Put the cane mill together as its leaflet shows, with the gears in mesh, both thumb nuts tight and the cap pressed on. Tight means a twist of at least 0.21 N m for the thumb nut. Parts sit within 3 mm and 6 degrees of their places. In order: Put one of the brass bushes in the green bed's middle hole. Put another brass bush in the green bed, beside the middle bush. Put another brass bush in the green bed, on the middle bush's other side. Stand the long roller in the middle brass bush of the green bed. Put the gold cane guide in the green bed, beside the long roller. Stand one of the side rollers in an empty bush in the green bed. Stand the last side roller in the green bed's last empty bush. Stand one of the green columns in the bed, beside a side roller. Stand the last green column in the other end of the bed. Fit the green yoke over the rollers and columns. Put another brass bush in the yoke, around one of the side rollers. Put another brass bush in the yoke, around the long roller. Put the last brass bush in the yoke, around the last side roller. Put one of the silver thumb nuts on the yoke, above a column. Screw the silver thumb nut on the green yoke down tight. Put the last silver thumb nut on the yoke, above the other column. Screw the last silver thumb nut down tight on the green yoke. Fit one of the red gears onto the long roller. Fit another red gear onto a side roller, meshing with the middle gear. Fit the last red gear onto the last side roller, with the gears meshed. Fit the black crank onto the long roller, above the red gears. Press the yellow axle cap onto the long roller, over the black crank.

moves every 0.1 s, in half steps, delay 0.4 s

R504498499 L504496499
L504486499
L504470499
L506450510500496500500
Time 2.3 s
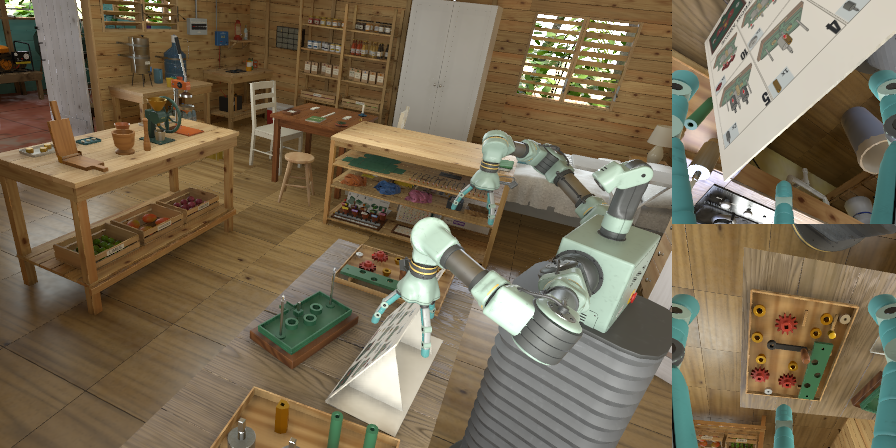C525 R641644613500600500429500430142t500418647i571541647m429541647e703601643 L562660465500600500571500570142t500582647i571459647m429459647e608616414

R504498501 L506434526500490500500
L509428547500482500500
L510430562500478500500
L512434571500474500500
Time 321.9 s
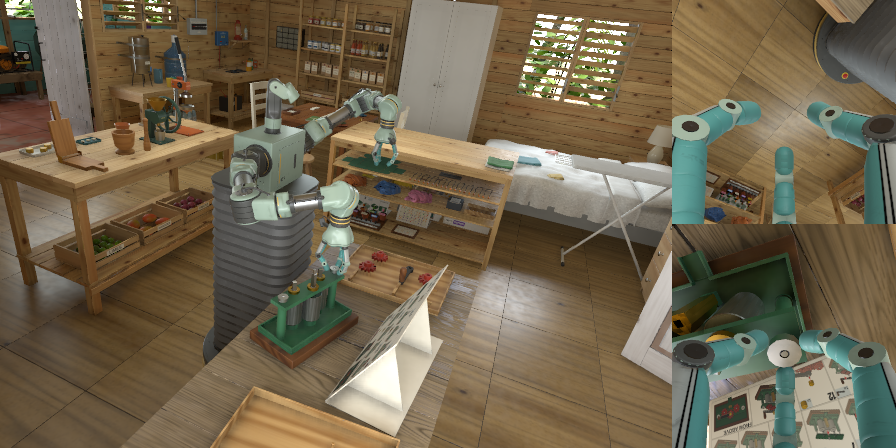C525 R520679555501600500598499518032t500476646i521512647m479513646e450634558 L566643723499600500427500432045t500531646i527485647m473485647e544592790

R498496501498360501500
R498496501500360502500
R498496501500360500500
R498498501500360500500
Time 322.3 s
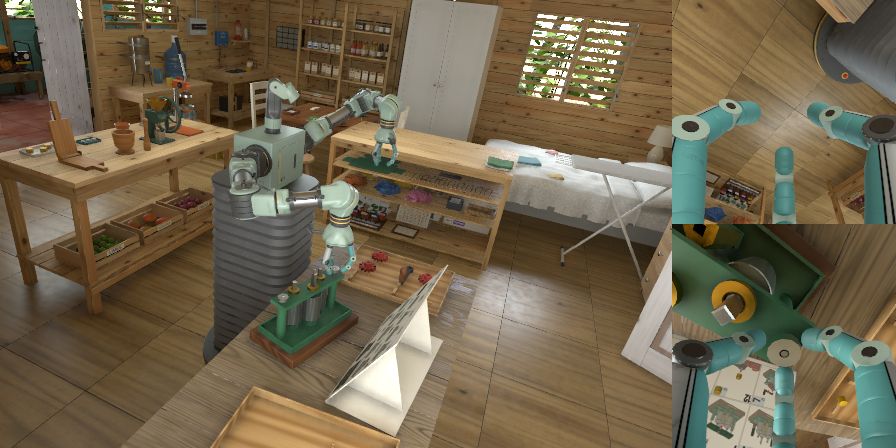C525 R520679556501600500550500587036t500474647i522513647m478513647e449631558 L566643723499600500427500432045t500531646i527485647m473485647e544592790

R498498501498360500500
R497498503498360500500
R499498504498360500500
R499498504500360500500
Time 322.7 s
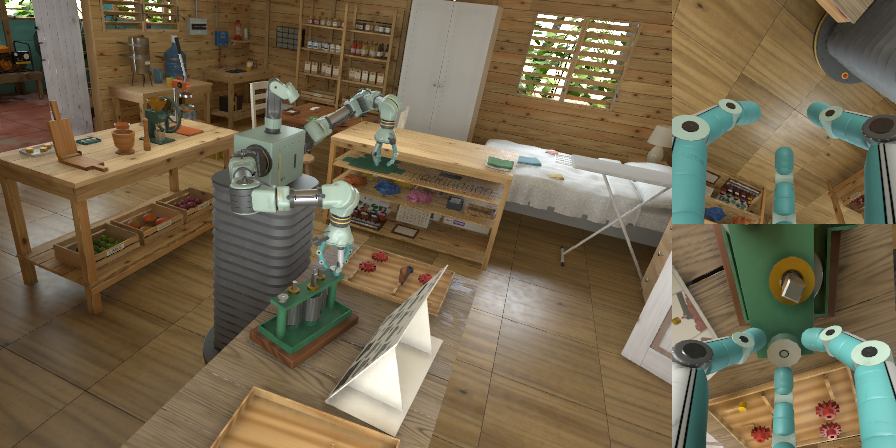C525 R520679555500600500465500594036t500474647i522513647m478513647e449627559 L566643723499600500427499432045t500531646i527485647m473485647e544592790

R500498502500360500500
R498496501500360500500
R498496500498360500500
R498496500498362500500
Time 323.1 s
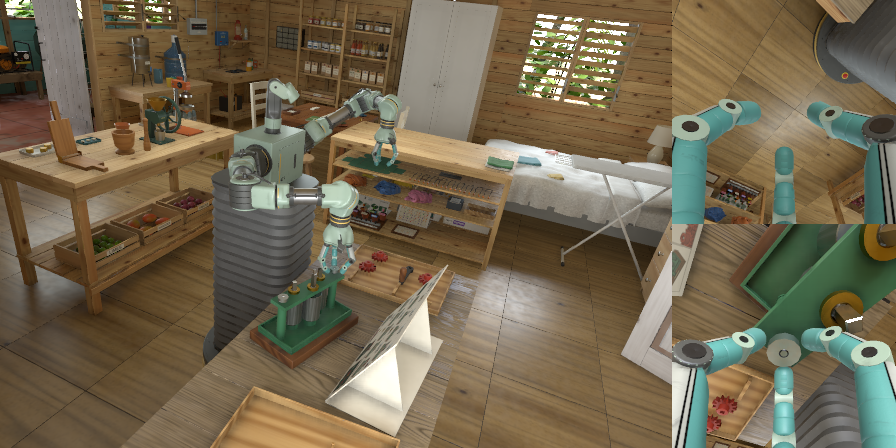C525 R520679556501600500406501534035t500474647i522513647m478513647e448625559 L566643723499600500427500432045t500531646i527485647m473485647e544592790

R498496501498362500500
R498498501498360500500
R496502501498360500500
R496504501500360502500
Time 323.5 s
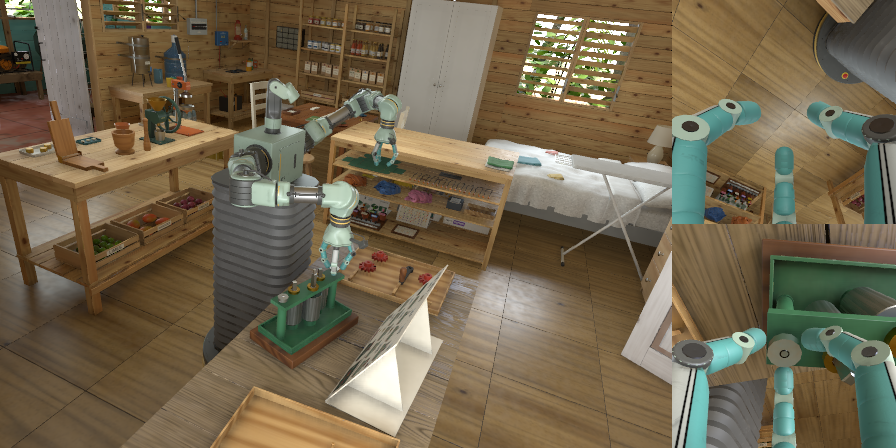C525 R520679555501600500413501450035t500474647i522513647m478513647e448622559 L566643723499600500427500432045t500531646i527485647m473485647e544592790

R496500501500360502500
R498498500498386500500t500506500i496498500m506499500
R498498500500432500500m505498500
R496498501500474500500t500506500i495497500m505497500
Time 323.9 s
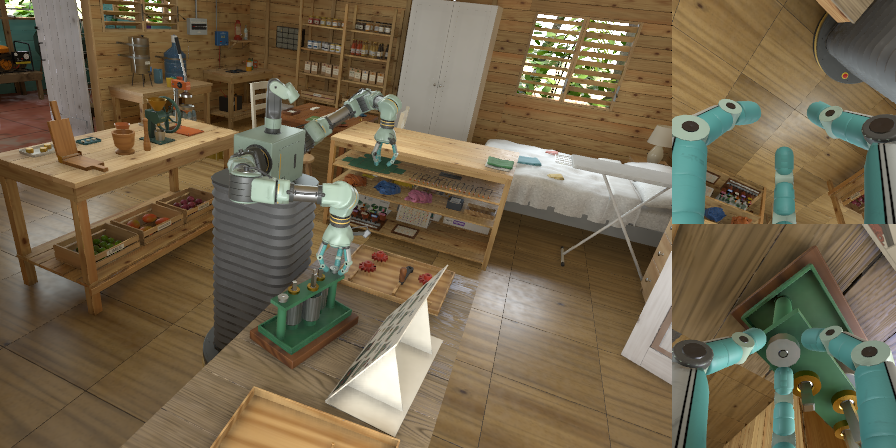C525 R520679555501600500482500402035t500474647i522513647m478513647e448620560 L566643723499600500427499432045t500531646i527485647m473485647e544592790

R498496501t500501500i495497500m505497500
Rt500500499i500500499m505497499
Rt500508497i491495496m508495496
Rt500516493i484491491m516491490
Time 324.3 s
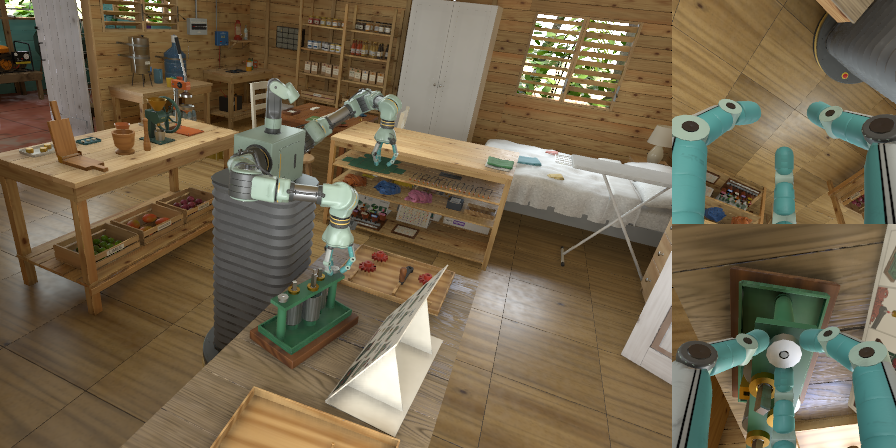C525 R520679555501600500551499414028t500478647i520511647m482511647e448618560 L566643723499600500427499432045t500531646i527485647m473485647e544592790

Ri483490492
Ri484491491
Rm514492492
R500496502500526500500
R500496502500574500500
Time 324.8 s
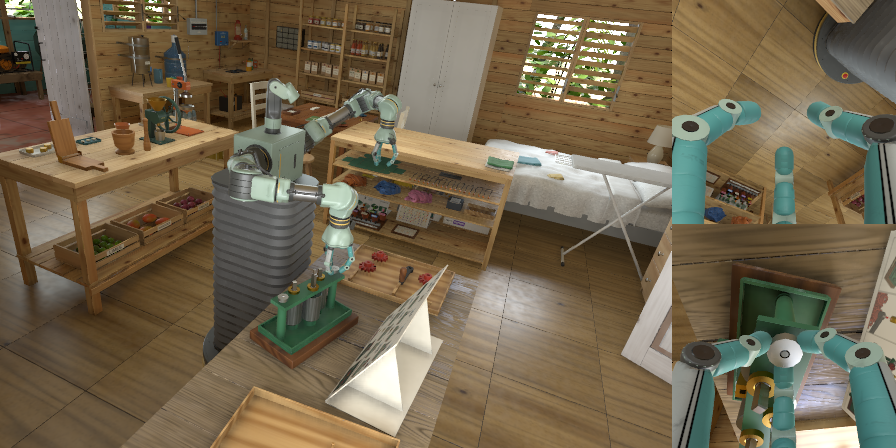C525 R519680555500600500553500415023t500480647i518510647m485508647e448618560 L566643723499600500427500432045t500531646i527485647m473485647e544592790

R500496502500616500500
R500496502500638498500i484490491m516492491
R500496500500642498500t500516493i482489490m518491489e506506499
R500496500500642498500t500517492i480487489m521490488
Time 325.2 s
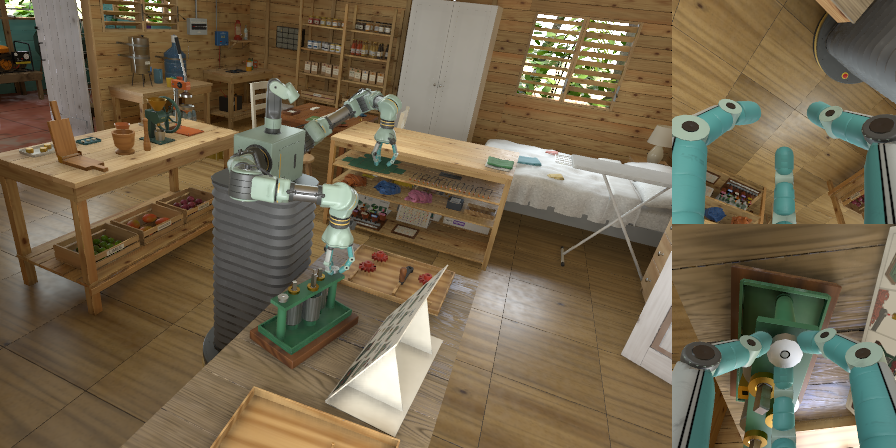C525 R519680555500600500545500411023t500480647i518510646m485508646e448618560 L566643723499600500427500432045t500531646i527485647m473485647e544592790

R500496500500642500500t500518491i479487488m521490487
R498494500500642500500
R499494498500644500500
R499496498500644500500 L498498501
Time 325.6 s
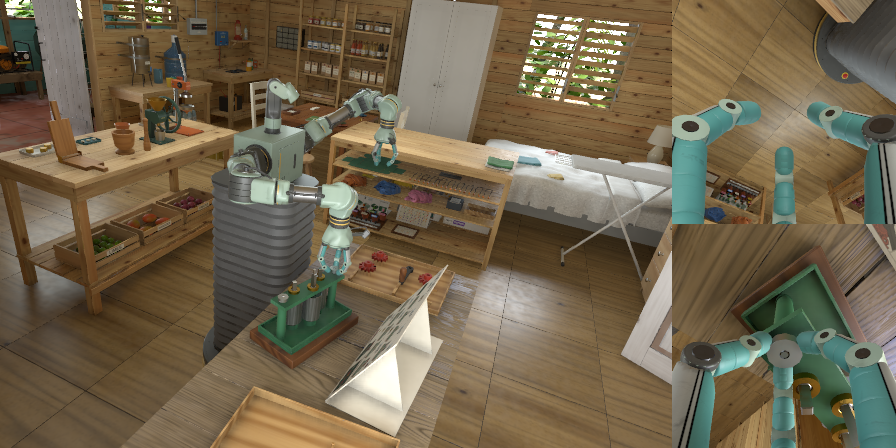C525 R519680555501600500465501406022t500480647i518510646m485508646e448620560 L566643724499600500427499432045t500531646i527485647m473485647e544592790

R499496498500644500500
R497494497500642500500
R497494497500642500500
R495496497500644500500
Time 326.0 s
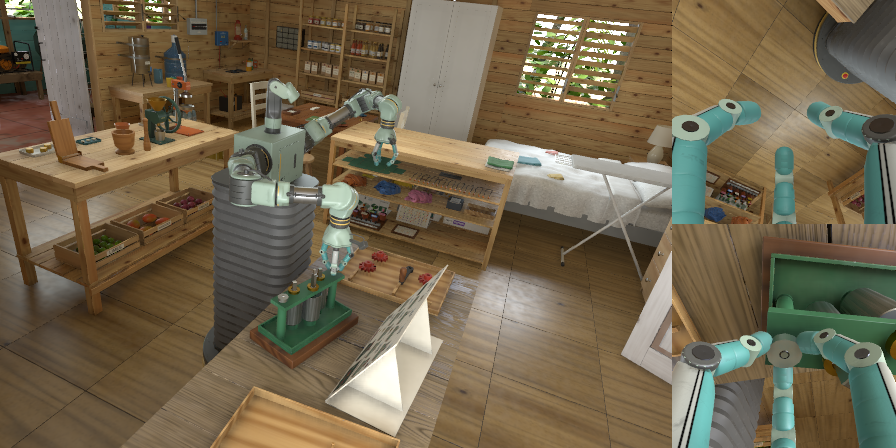C525 R519680556500600500405500468022t500480646i517510646m484508646e448622559 L567643724499600500427499432045t500531646i527485647m473485647e544592790

R495496497500644500500
R495496497500644500500i480486488m523490487
R494496499500644500500
R494496499500644500500
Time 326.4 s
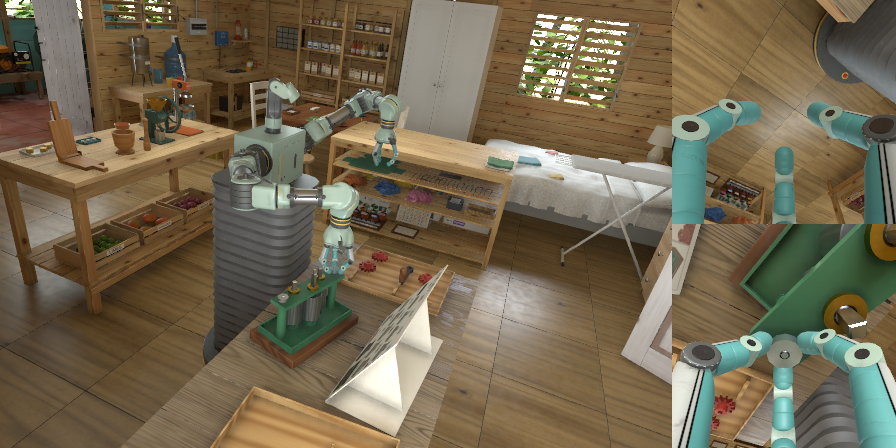C525 R520680556500600500421500562022t500481646i517511646m484508646e449626559 L567643724499600500427499432045t500531646i527485647m473485647e544592790

R494496501500644500500
R494494501500642500500
R494494501500642500500
R493494503500642500500
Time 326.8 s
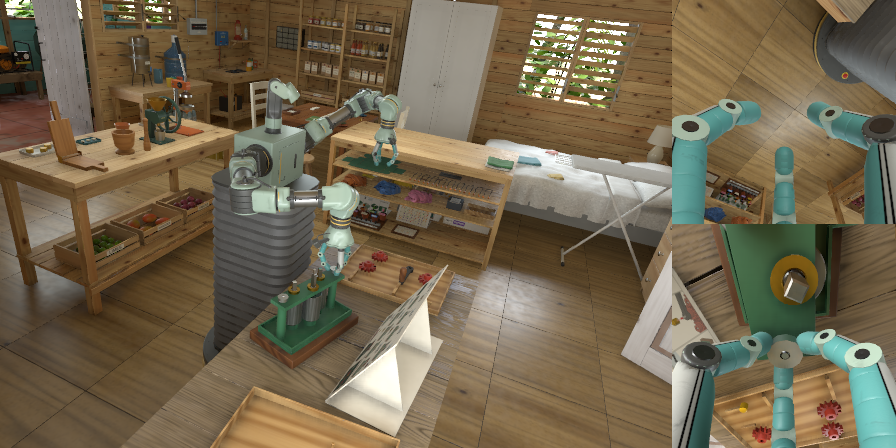C525 R520680556501600500488500599022t500481646i517511646m484509647e449628559 L567643724499600500427499432045t500531646i527485647m473485647e544592790

R493496503502644500500
R495496503502644499500
R495496503502644499500
R497496503500642500500
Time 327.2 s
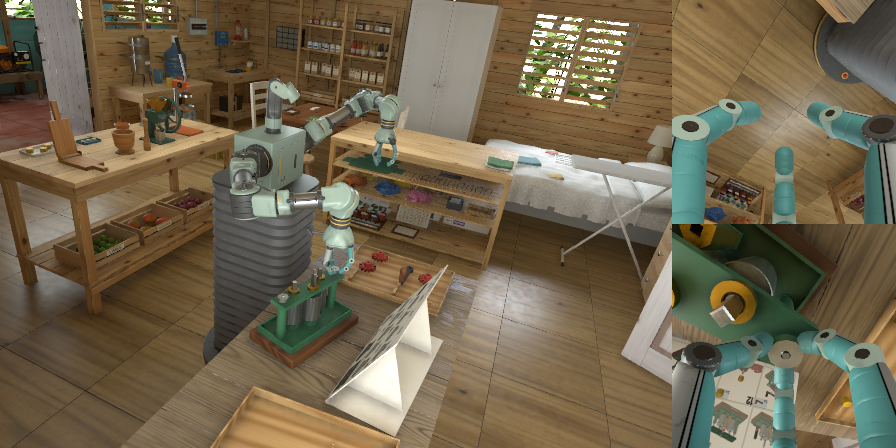C525 R520680555501600500569500573022t500481646i518511646m485509647e449631558 L566643723499600500427499432045t500531646i527485647m473485647e544592790

R497496503500616500500t500508496i489492494m512494494
R497496503500568500500t500501500i499500500m499500500
R499496504500526500500t500499500i500501500m498501500
Rt500498500i501502500m497501500
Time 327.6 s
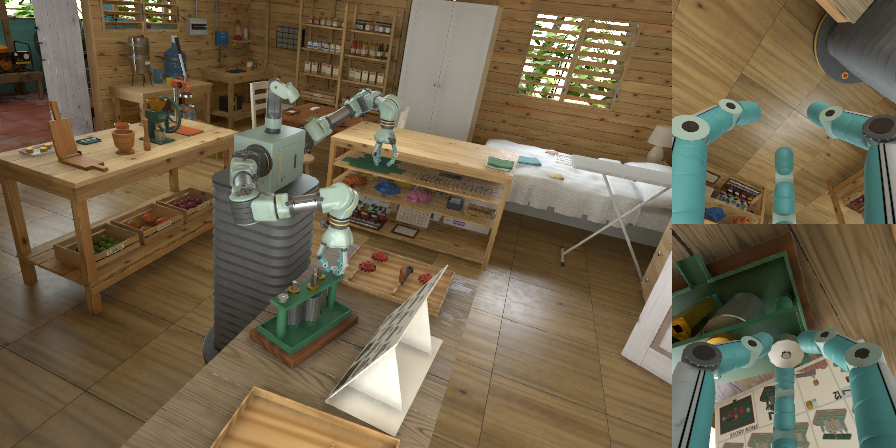C525 R520680555501600500600499492022t500481646i518511647m485509646e449635558 L566643723500600500427500432045t500531646i527485647m473485647e544592790

Rt500497500i502502500m497501500
Rt500495500i504502500m494503500
Ri502501500m495502500
hold
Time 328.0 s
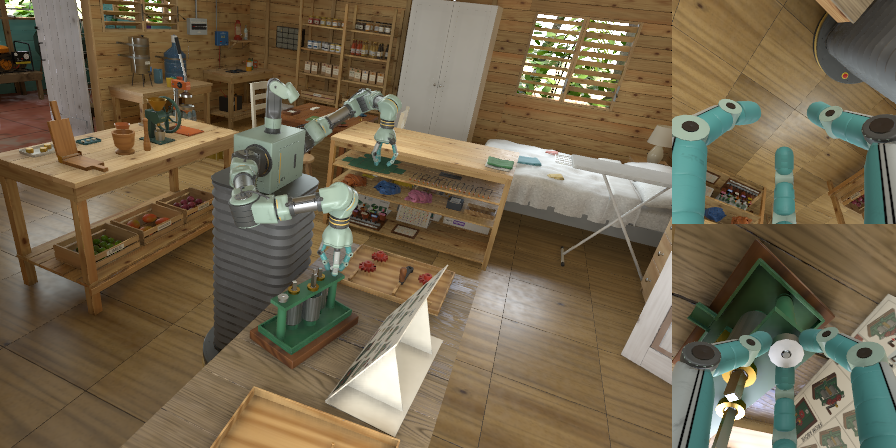C525 R519680555501600500588499453026t500479647i520512647m483511647e450637558 L566643723500600500427500432045t500531646i527485647m473485647e544592790

hold
hold
hold
hold
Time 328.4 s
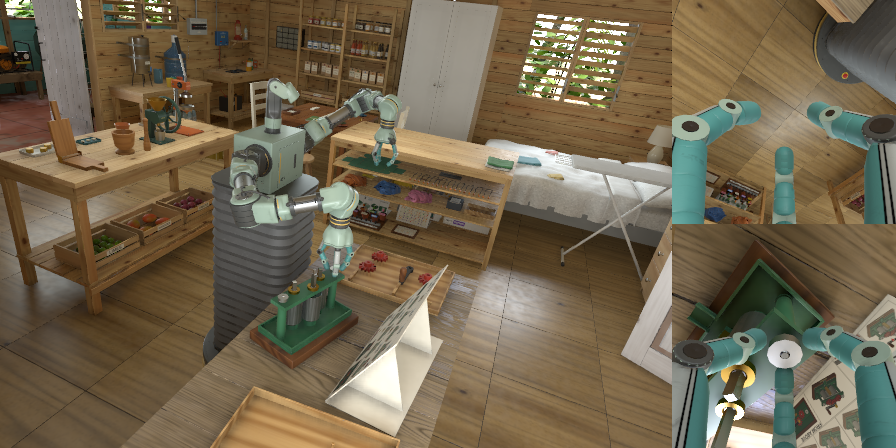C525 R520680555501600500588499453036t500474647i523513647m478513647e450637559 L566643724499600500427499432045t500531646i527485647m473485647e544592790

R498494501500452500500
R499492504500402500500
R499492504498366500500
R499494504498360500500
R498496501498358500500
R498496501500358502500
R498496501500358502500
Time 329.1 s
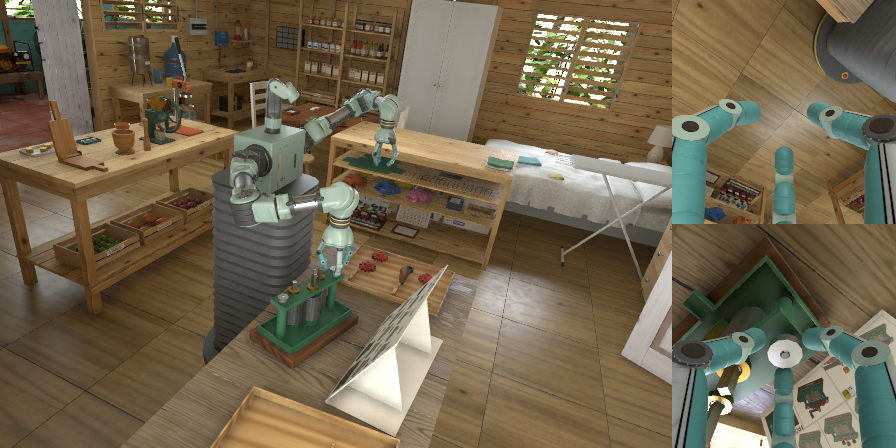C525 R520679555501600500597500476036t500474647i523513647m477513647e450636559 L566643724499600500427500432045t500531646i527485647m473485647e544592790

R498496501498358500500
R498496501498358500500
R498496501498358500500
R500496502500358500500
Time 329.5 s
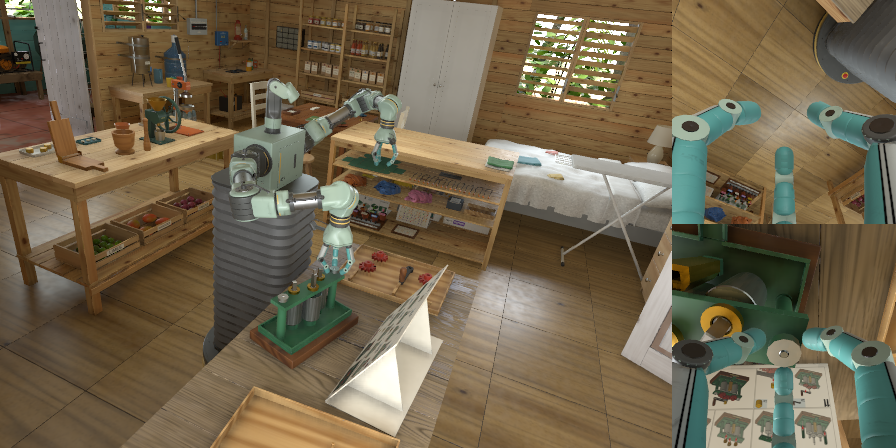C525 R520679556501600500580500560036t500474647i523513647m477513647e449632558 L566643724499600500427500432045t500531646i527485647m473485647e544592790

R500498502500358500500
R500498502500358500500
R498498501498358500500
R498496501498358500500
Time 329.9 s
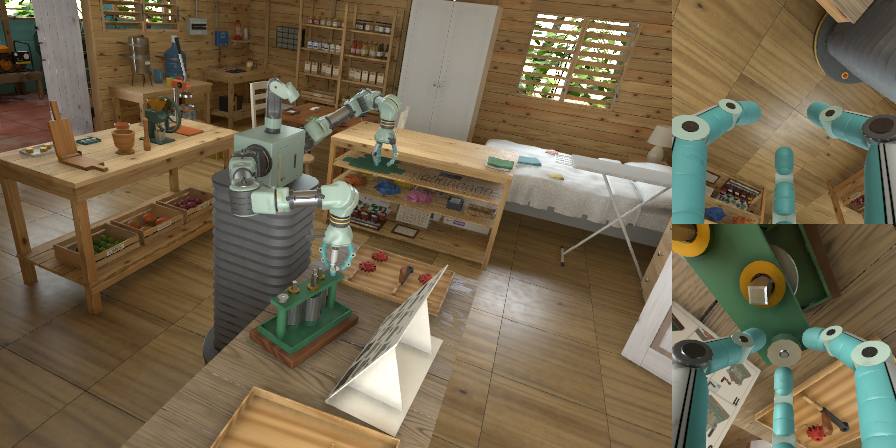C525 R519679556501600499505501600036t500474647i523513647m477513647e449629559 L566643724499600500427500432045t500531646i527485647m473485647e544592790

R498496501498356500500
R498496501498356500500
R498498501498358500500
R498496501498358500500
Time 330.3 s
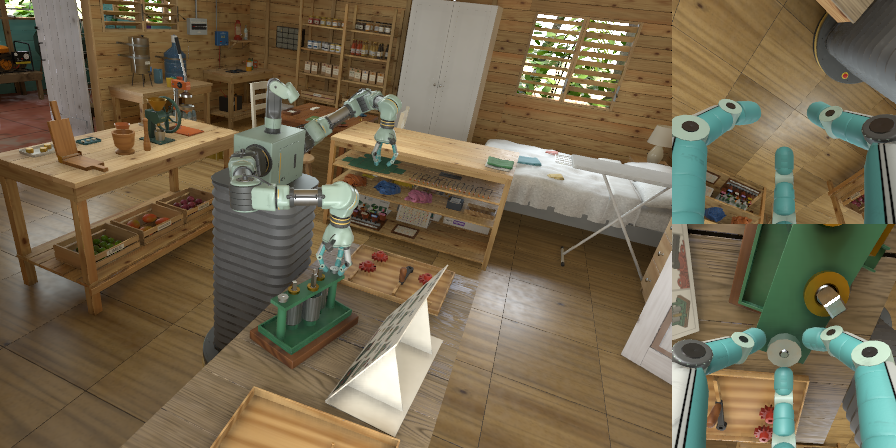C525 R520679555501600500426500567036t500474647i523513647m477513647e449626559 L566643724499600500427499432045t500531646i527485647m473485647e544592790

R498496501500358500500
R498496501500358502500
R498498501500358502500
R498500501498358500500
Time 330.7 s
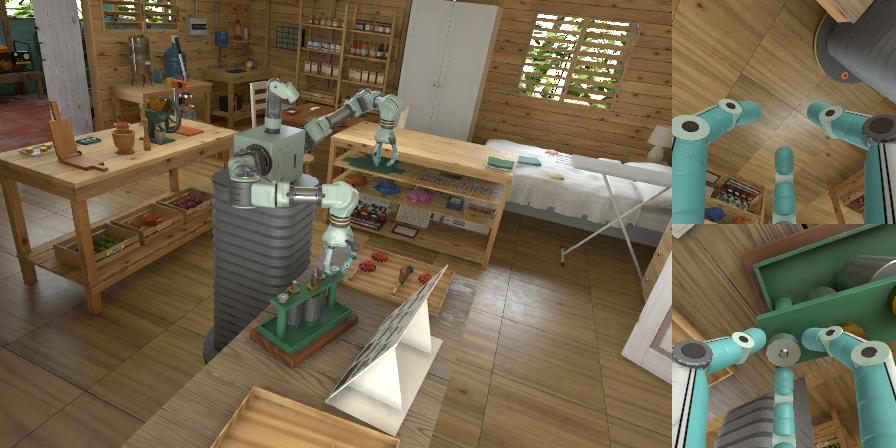C525 R519679555501600500401501485036t500474647i522513647m477513647e448623559 L566643724499600500427499432045t500531646i527485647m473485647e544592790

R496502501498358500500
R496502501498358500500
R496500501500366500500t500505500i496497500m504498500
R498500501500406500500i495497500m505499501
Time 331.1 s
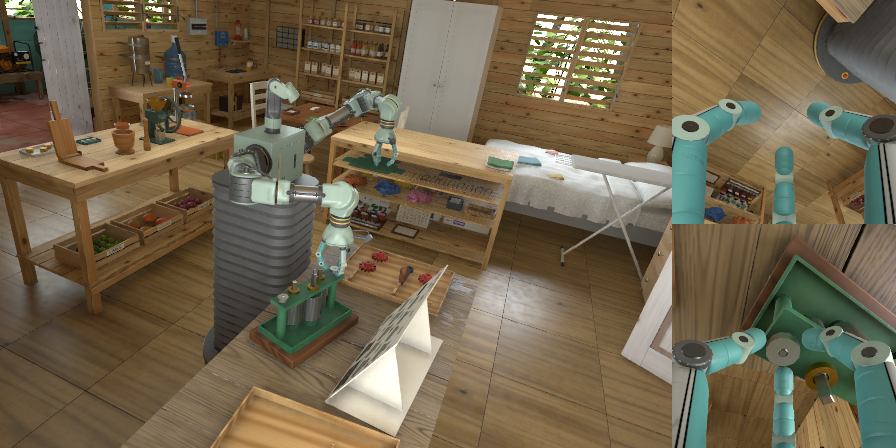C525 R519679555500600500449500414036t500474647i522513647m477513647e449620560 L566643724499600500427500432045t500531646i527485647m473485647e544592790

R498498501t500505500i495497500m505498500
R500496502500488500500t500505500i499499500m505497500
R498496501t500503500i500499499m506497499
Rt500504498i493496497m506497497
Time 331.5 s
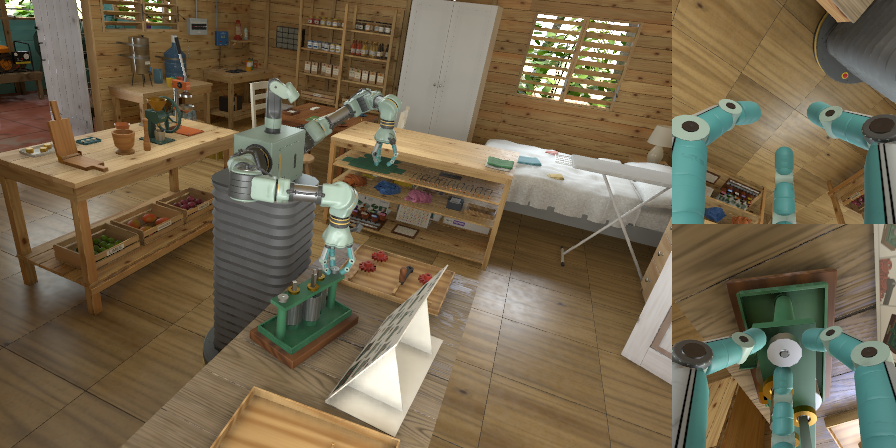C525 R519679555501600500533499406034t500475647i522513647m478512647e448619560 L566643724499600500427499432045t500531646i527485647m473485647e544592790

Rt500510495i485491493m513493493
Rt500513494i482489491m516491491
hold
hold
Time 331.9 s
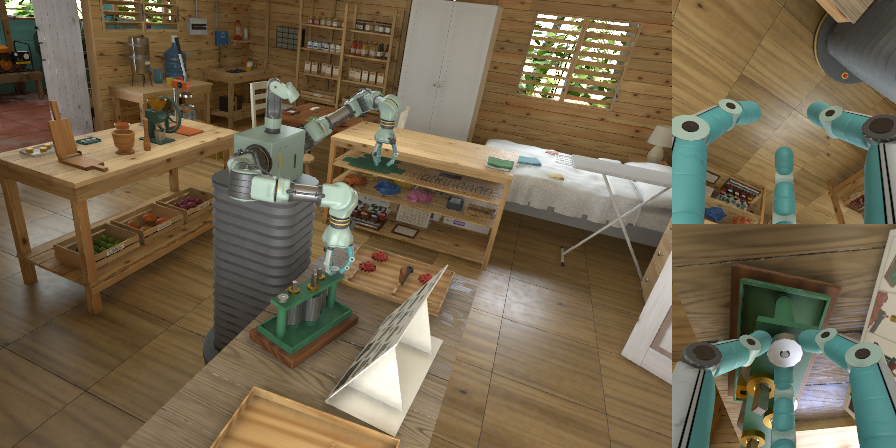C525 R519680555501600500552500414025t500480647i519511647m483510647e448618560 L566643724499600500427500432045t500531646i527485647m473485647e544592790

R498496501500508500500m515493492
R498496501500548500500
R500496502500596500500
R500496502500630500500
R500496502500640500500
R500496500500642498500t500514494i481489490m517491491e508508500
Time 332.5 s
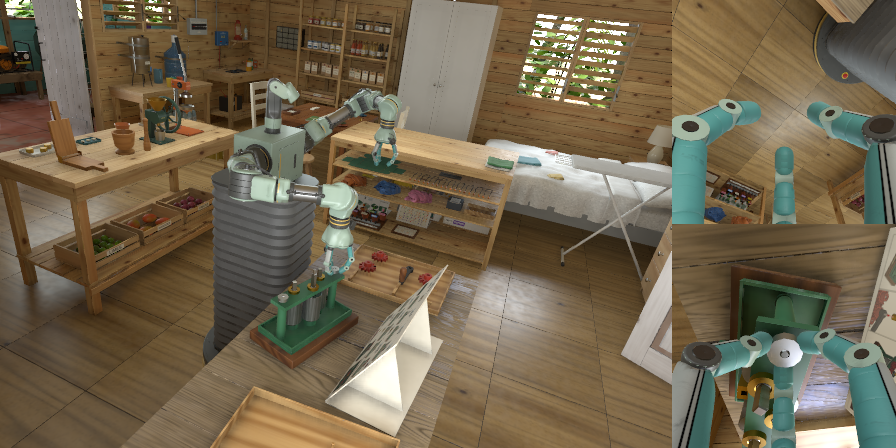C525 R519680555501600500549500413023t500481646i518510647m484509646e448618560 L566643723499600500427500432045t500531646i527485647m473485647e544592790

R500496500500642498500t500515492i479488488m519490489
R498496500500642500500t500517491i477487487m521489487
R498496500500644500500i478487487m521490487
R498496500500644500500
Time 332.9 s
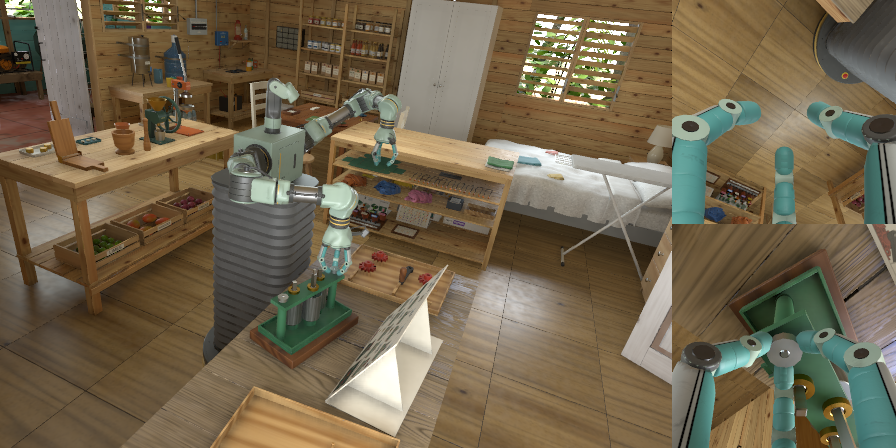C525 R519680555500600500474500403023t500480647i518510647m484509646e448620560 L566643724500600500427500432045t500531646i527485647m473485647e544592790

R496496499500644500500
R497496497500642500500
R497496497500642500500
R497496497500644500500
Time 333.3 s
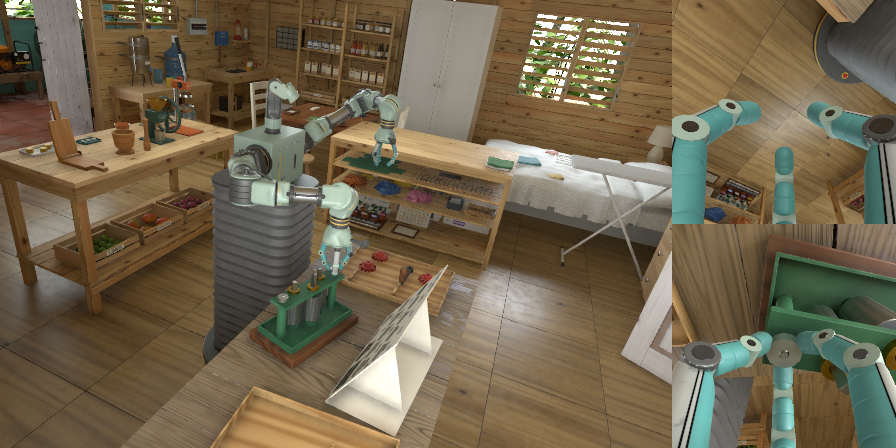C525 R519680556500600500409500459022t500481646i517510647m484508646e448622559 L566643724499600500427499432045t500531646i527485647m473485647e544593790

R495496497500644500500
R495496497500644498500
R492496498500644500500
R492496498500644500500
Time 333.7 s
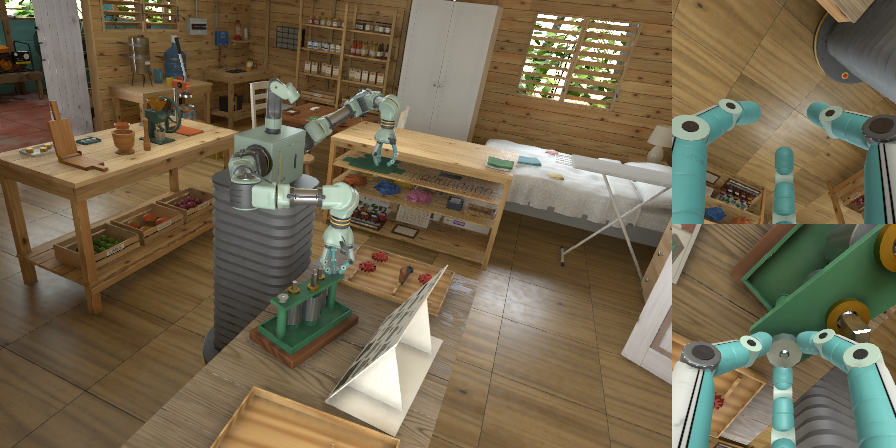C525 R520680556500600500410500544022t500481646i517510647m484508646e448625559 L567643724499600500427499432045t500531646i527485647m473485647e544593790

R492496498500644500500i479486487m523491487
R494496499500642500500
R494496501500642500500
R494496501502642500500
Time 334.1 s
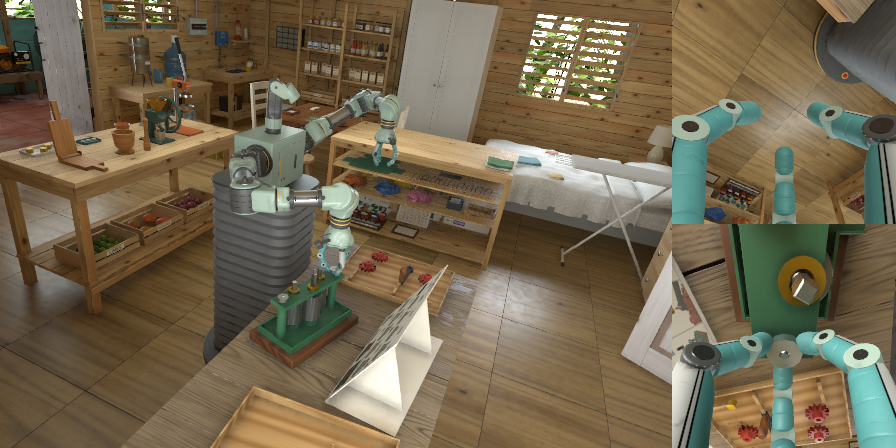C525 R520680556501600500478500597022t500481646i516511647m483508646e448628559 L567643724499600500427499432045t500531646i527485647m473485647e544593790

R494496501502644499500
R494496501500644500500
R493496503500644500500
R495496503500642500500e508514502
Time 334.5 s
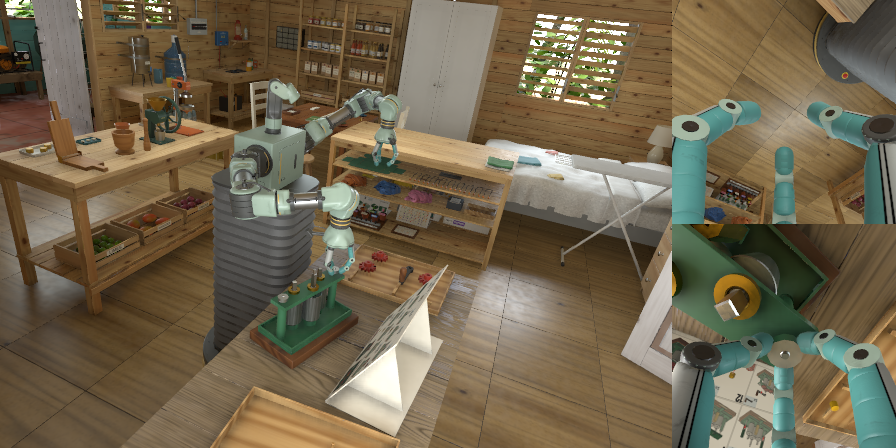C525 R520680555501600499561500579022t500481646i517511647m484509646e449631558 L567643724499600500427499432045t500531646i527485647m473485647e544593790

R497496503502634500500t500511495i483489491m516491491
R497496503500594500500t500504499i494496498m505497498
R497496503500548500500t500499500i500501500m499500500
Rt500498500i501502500m498501500
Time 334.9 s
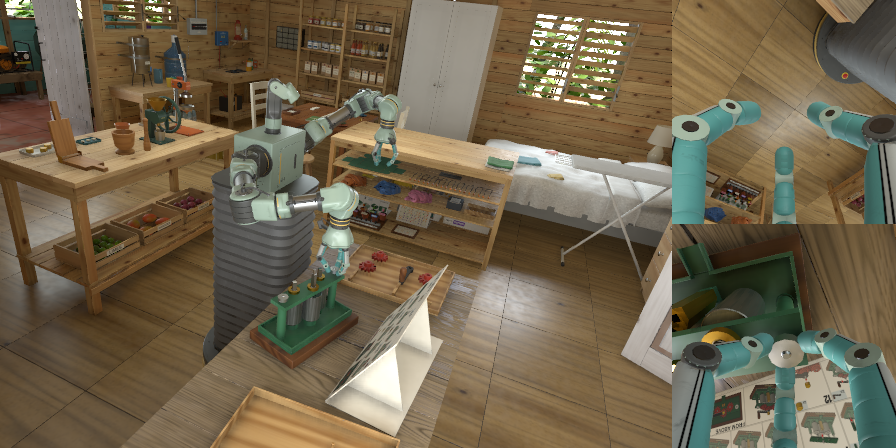C525 R520680555501600500600499491022t500482646i518511647m485510646e449635558 L566643723499600500427499432045t500531646i527485647m473485647e544593790

Rt500497499i502502499m497502499
Rt500496499i503502499m497502499
Rt500496500m495502500
Rt500497501
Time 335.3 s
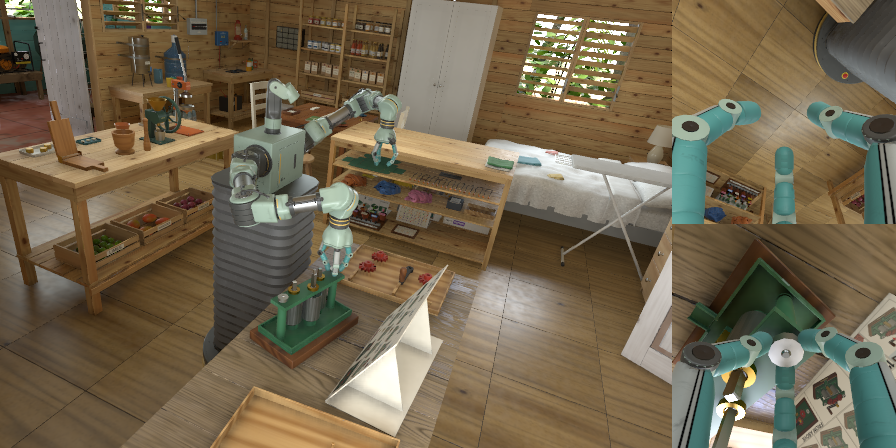C525 R519680555501600500587499452026t500480646i520511647m484511647e450636558 L566643723500600500427500432045t500531646i527485647m473485647e544593790

hold
hold
R500494502500450500500i500499500
R501492504500400500500
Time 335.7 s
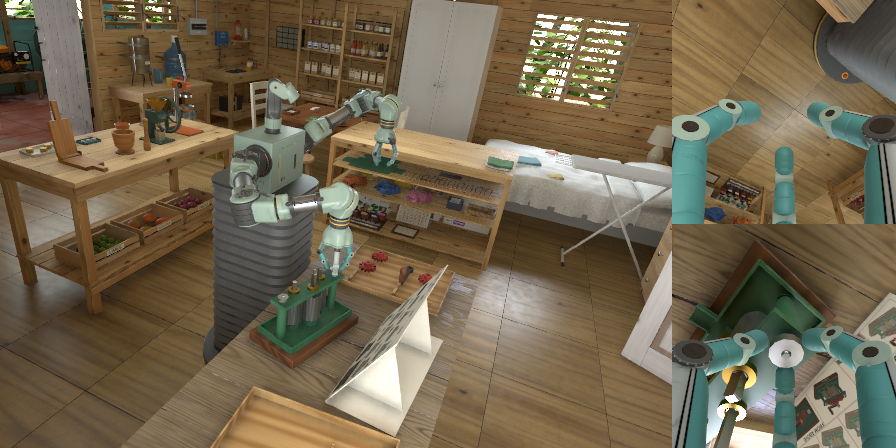C525 R519680555501600500587499451034t500476646i523513647m480513646e450636558 L566643724499600500427499432045t500531646i527485647m473485647e544593790

R501492504500364500500
R500494502498358500500i499500500
R498496501498358500500
R498498501498358500500
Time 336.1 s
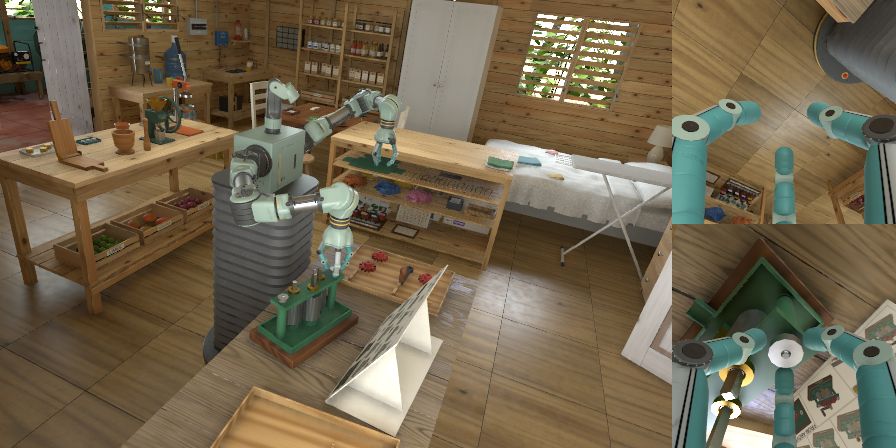C525 R520680555500600500594499466036t500475646i523513647m478513646e450636558 L566643724499600500427500432045t500531646i527485647m473485647e544593790

R498498501500358500500
R498496501500356500500
R498496501498356501500
R498496501498356500500
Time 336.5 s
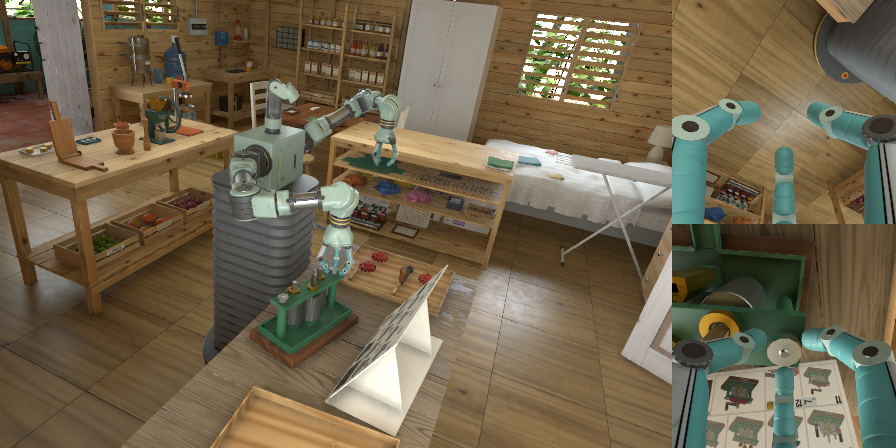C525 R520679555501600500586499550035t500475647i522513646m478513646e449632558 L566643724499600500427500432045t500531646i527485647m473485647e544593790

R498496501498358500500
R498496501500358500500
R498496501498358500500
R498498501498356500500
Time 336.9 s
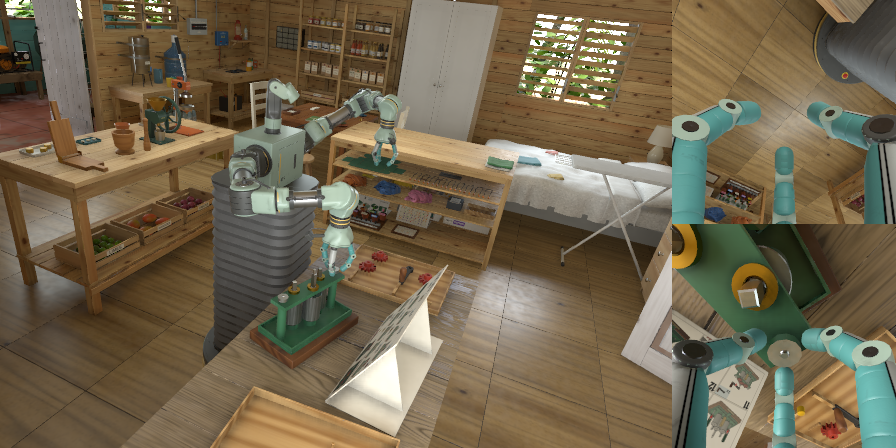C525 R520679555501600500515500599035t500475647i522513646m478513646e449629559 L566643723499600500427500432045t500531646i527485647m473485647e544593790

R498498501498356500500
R498496501498358500500
R500496502498358501500
R498496501500356502500i502500500
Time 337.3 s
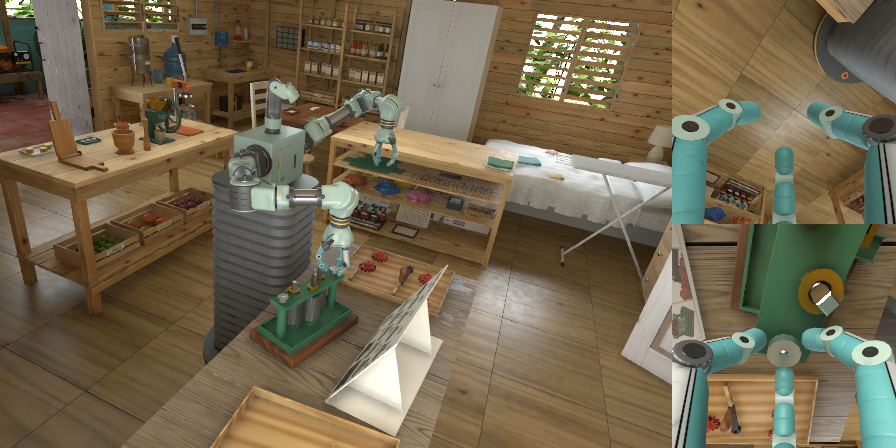C525 R519679555501600500433501574035t500475646i522513646m478513646e449626559 L566643724499600500427500432045t500531646i527485647m473485647e544593790

R499498504500356500500i501500500
R498496501500356500500
R498498501500358500500
R498496501498358500500
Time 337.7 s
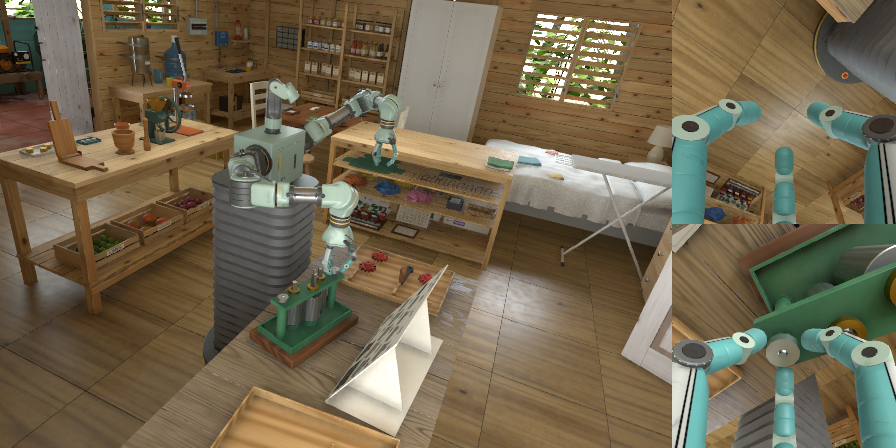C525 R520679555501600499400501495035t500475646i522513646m478513646e448623559 L566643724499600500427499432045t500531646i527485647m473485647e544593790

R498500501498358500500
R496504501498356500500
R496502501500356500500
R498500501500364502500t500504500i497498500m503498500
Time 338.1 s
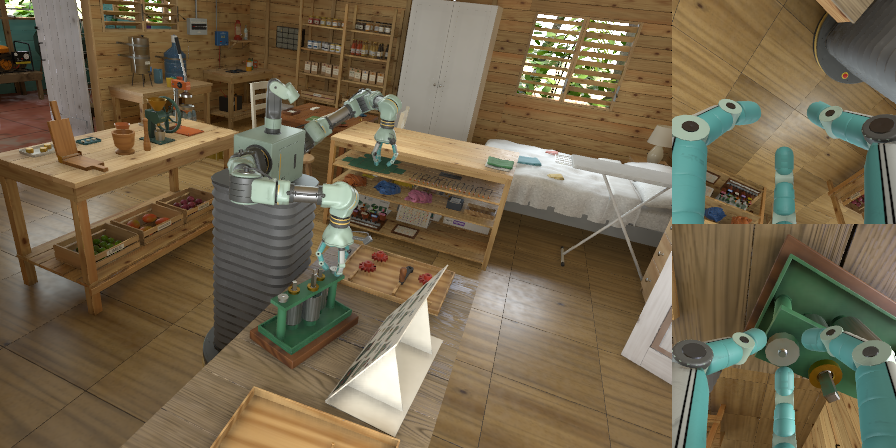C525 R520679555501600500450500413035t500475647i522513646m478513646e448620560 L566643724499600500427500432045t500531646i527485647m473485647e544593790

R497498497500406502500t500505500i496498500m503500501
R498498500500454500500t500505500
Rt500505500i496498500m504498500
Rt500499500i501500500m505497500
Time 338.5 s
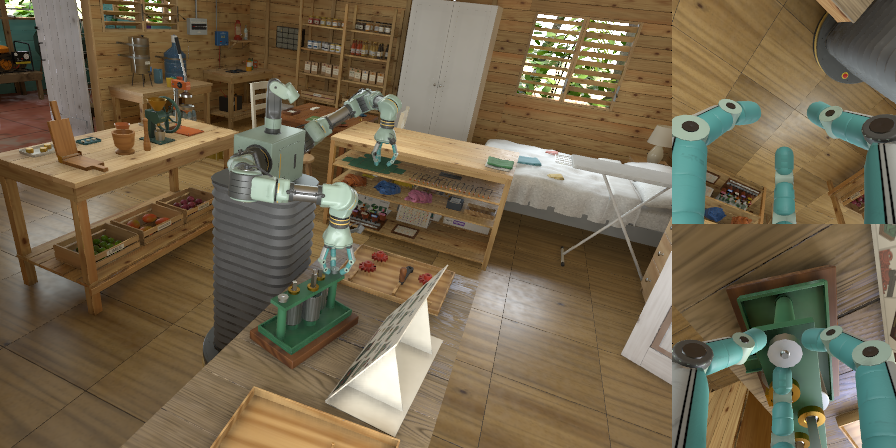C525 R519680555501600500526500403034t500475646i522513646m479512646e448619560 L566643724499600500427499432045t500531646i527485647m473485647e544593790

Rt500499500i501500500
R498498501500508500500t500505498i495497498m504498498
R498498501500548500500t500511496i488493495m510494494
R497498503500596500500t500513495i485491493m513492492
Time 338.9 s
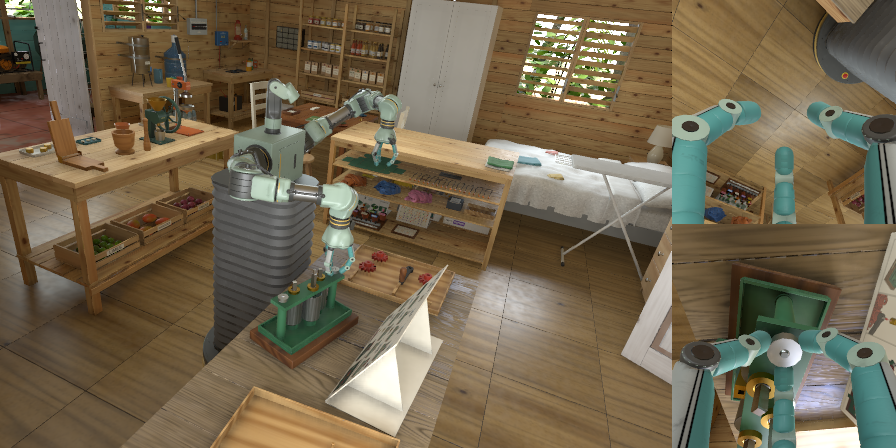C525 R519680555501600500554500416026t500479647i519512647m483510647e448618560 L566643724499600500427499432045t500531646i527485647m473485647e544593790

R498498501500630500500t500514494i484491492m514491492
R498496501500640498500
R498496501500642498500t500515493i482490491m515489491
R498496501500644498500t500517492i481490489m517488489
